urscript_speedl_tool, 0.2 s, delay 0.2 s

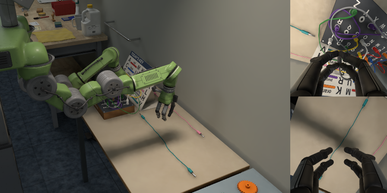R 104 880 1377, -10 99 6, 53 0 84, 28, tips 19 -22 146, 18 22 147, -18 22 147, -18 -22 147. L -126 894 1711, 21 93 31, -82 0 58, 0, tips 18 5 146, 18 -5 146, -18 -5 147, -18 11 147. Base. Camera 1051, 0 49 87, 100 -1 0

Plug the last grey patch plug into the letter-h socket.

speedl(in_tool([0.000, 0.000, 0.000, 0.00, 0.00, 0.00]), a=5) # right
rq_move(198) # right
set_thumb([0.000, 0.000, 0.000]) # right
set_index([0.000, 0.000, 0.000]) # right
set_middle([0.000, 0.000, 0.000]) # right
set_ring([0.000, 0.000, 0.000]) # right
speedl(in_tool([0.000, 0.000, 0.000, 0.00, 0.00, 0.00]), a=5) # left
rq_move(239) # left
set_thumb([0.000, 0.019, 0.003]) # left
set_index([0.000, -0.013, 0.004]) # left
set_middle([0.000, -0.021, 0.015]) # left
set_ring([0.000, 0.023, 0.013]) # left
set_base([0.000, 0.000, 0.00])
